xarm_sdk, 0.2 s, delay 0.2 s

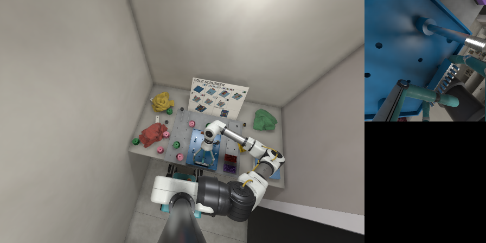R 236 -112 817, -48 4 -88, -87 8 48, 102, tips 0 54 154, 52 28 200, -51 31 200. Base. Camera 43 2 1918, 40 7 -92, 16 -99 0
arm.set_servo_cartesian([236.0, -112.2, 816.9, 151.4, -0.4, -95.1])
arm.set_gripper_position(497)
arm.move_thumb(0.0, 53.5, 154.4)
arm.move_index(52.2, 28.4, 199.7)
arm.move_middle(-50.8, 31.3, 199.7)
base.move(0.0, 0.0, 0.0)

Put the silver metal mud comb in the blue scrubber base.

arm.set_servo_cartesian([235.9, -112.2, 814.4, 151.4, -0.4, -95.1])
arm.set_gripper_position(426)
arm.move_thumb(0.0, 53.6, 154.4)
arm.move_index(32.7, 25.4, 199.3)
arm.move_middle(-31.3, 28.0, 199.0)
base.move(-0.1, 0.0, 0.0)
